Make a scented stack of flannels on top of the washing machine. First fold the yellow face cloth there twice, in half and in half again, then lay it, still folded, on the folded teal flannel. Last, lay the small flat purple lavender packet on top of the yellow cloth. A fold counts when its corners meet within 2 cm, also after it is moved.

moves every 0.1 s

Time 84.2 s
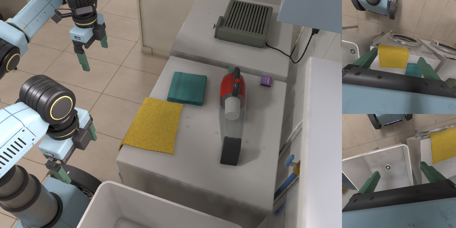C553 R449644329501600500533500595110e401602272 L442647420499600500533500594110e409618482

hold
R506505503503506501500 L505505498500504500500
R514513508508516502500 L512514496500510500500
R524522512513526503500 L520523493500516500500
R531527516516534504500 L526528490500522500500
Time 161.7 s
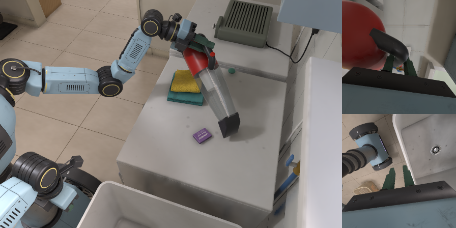C553 R431689315500600500589500454022e392634250 L539649436592536485531410470025e443689436

L534517485489510496500
L533517485490510496500
L529519487490510496500
L524521490489508496500
L518524492488507497500
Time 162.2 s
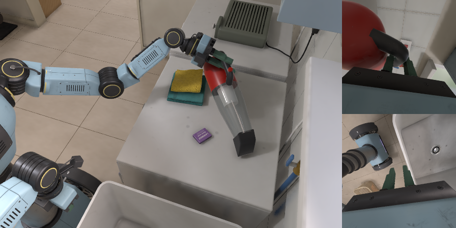C553 R431689315500600500589500454022e392634250 L557663429589524462519403483025e446686432

L514525494488506498500
L511526495489505498500
L510524496489505497500
L507520496491504498500
L504514497493502499500
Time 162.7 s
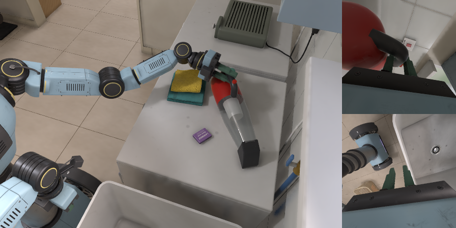C553 R431689315500600500589500454022e392634250 L563678428587514452515401498025e446685430

L501510497495501500500
L500509498496501501510
L500505499498501501507
hold
hold
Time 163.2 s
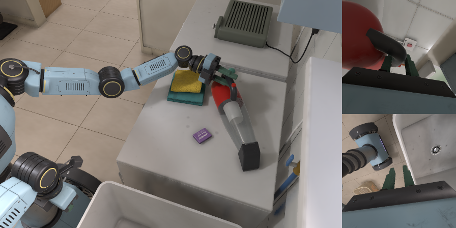C553 R431689315500600500589500454022e392634250 L564680427586512451515401503032e446684430

L500502499500499501500
L500502500501494501500
L500502502502488501500e495524487
L501502502503485500500
L501501502503485500500
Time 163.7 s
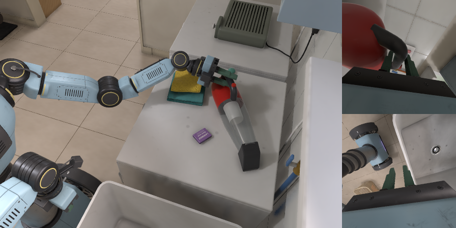C553 R431689315500600500589500454022e392634250 L564681428593514467516401502032e444693426

L501501502502485500500
L501500503502485500500
L501500502502485501500
L500500502502485501500
L500500502502486500500
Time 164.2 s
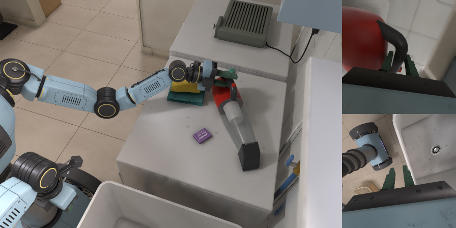C553 R431689315500600500589500454022e392634250 L564681429599516495516401503032e442699417

L500500502502488500500
L501499501502493500500
hold
L500501501
hold
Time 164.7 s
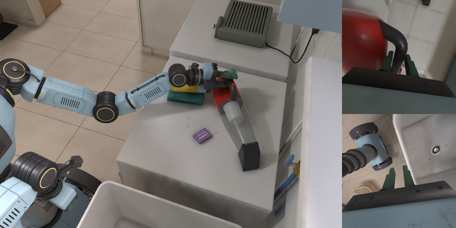C553 R431689315500600500589500454022e392634250 L564681430599515504515401502032e442699412

hold
hold
hold
L501501501
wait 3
L500501500500500500468
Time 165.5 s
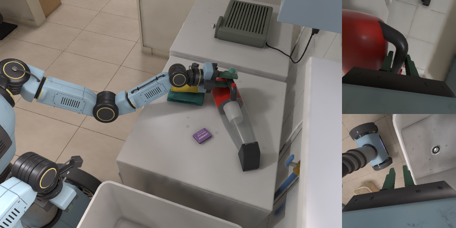C553 R431689315500600500589500454022e392634250 L564681430599515504515401502032e442699412

hold
hold
hold
L501499501500502500500
L503497501500507500500
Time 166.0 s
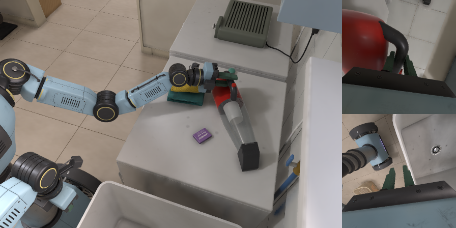C553 R431689315500600500589500454022e392634250 L565681430599515503515401502025e442699413

L506495503500511500500e505489519
R500500500 L508495506500512500500
L509495507500512500500
L509495508500512500500
L508496507500511500500
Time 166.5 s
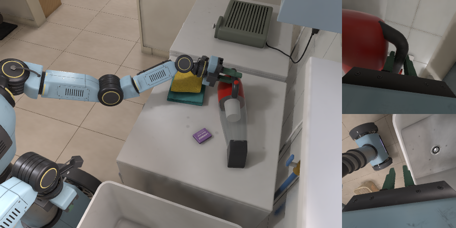C553 R431689315500600500589500454022e392634250 L570681433596516478516401498025e446690425

L505498506500509500500
L503499503500506500500
L501500502
hold
hold
L500500500500500500510
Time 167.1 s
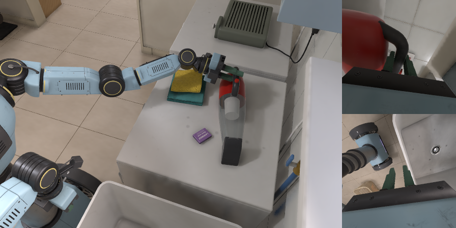C553 R431689315500600500589500454022e392634250 L571681434594516471516401497025e448681429

L500500500500500500508
hold
hold
L496499501
L488498504
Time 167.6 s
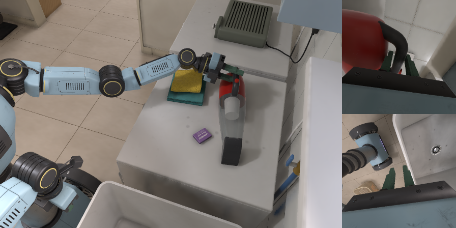C553 R431689315500600500589500454022e392635250 L570681434594516471516401497033e447682429

L482497506
L480496506
L479492506
L478486507
L480483507
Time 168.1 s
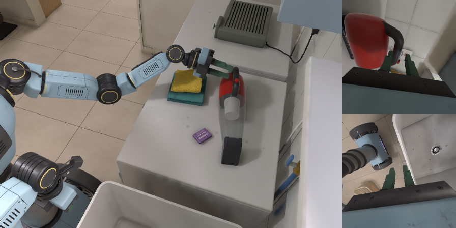C553 R431689315500600500589500454022e392635250 L559677438594516471516401497033e441696432

L484485505
L490489503
L496495502
hold
hold
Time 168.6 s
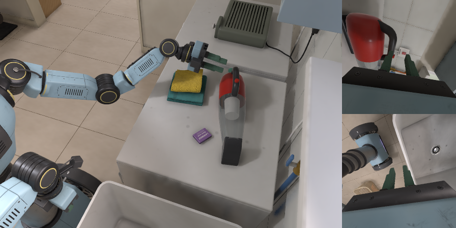C553 R431689315500600500589500454022e392635250 L554672439594516471516401497033e440698434

hold
hold
hold
L500500499
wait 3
L491503490508501505500
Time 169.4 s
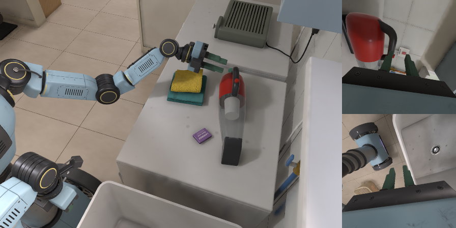C553 R431689315500600500589500454022e392634250 L554672439594516471516401497033e440698434

L482506478516502511500
L476507471521503514500e499502500
L473509468524503517500
L474511466525503518500
L476512465525504518509
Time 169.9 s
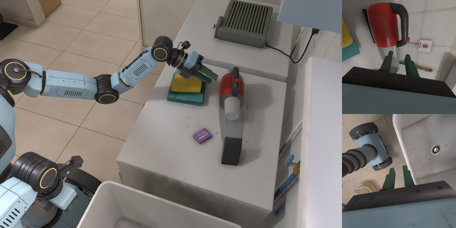C553 R431689315500600500589500454022e392634250 L542677423584551480540418459033e439698434

L480514463525504518500
L484515463526504518520
L489517462525504518500e516479473
L492518461525504518514e516478465
L494520460525504518500
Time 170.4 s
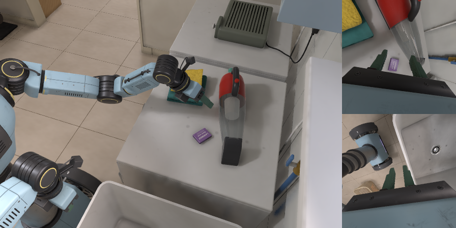C553 R431689315500600500589500454022e392634250 L534686402560579508556464426068e447688423

L496521462524504517505
L498526471518503513500
L500531481511502508500
L502530492505501504500
L502523497
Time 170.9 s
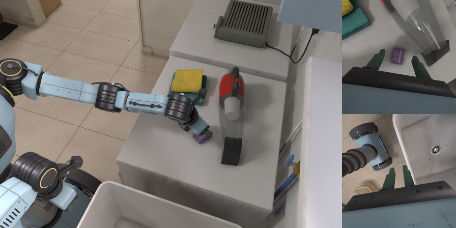C553 R431689315500600500589500454022e392634250 L533701389544585530557500418073e449682408

L501513499
hold
hold
hold
L503509501500500500496
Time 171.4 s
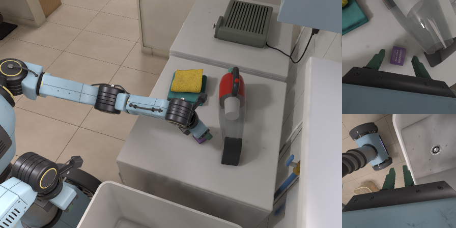C553 R431689315500600500589500454022e392634250 L533704389544585530557500418073e449684408

L506517502500499500493
L505517502
L502514501500500500497
L500512500
L500511500
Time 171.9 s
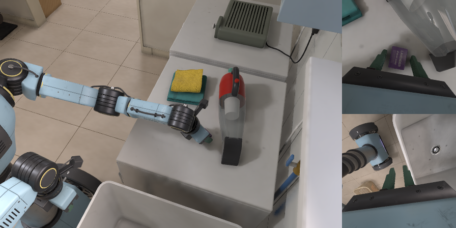C553 R431689315500600500589500454022e392634250 L535713390543585530557500418063e448686407

hold
L500502500
L500500500500500499478
hold
L500500501500500500500
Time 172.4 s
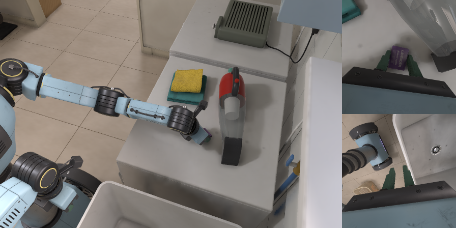C553 R431689315500600500589500454022e392634250 L535714390544584530557500418044e448687408

hold
L501498500
L500486499500500500496
L500473499
L500470500
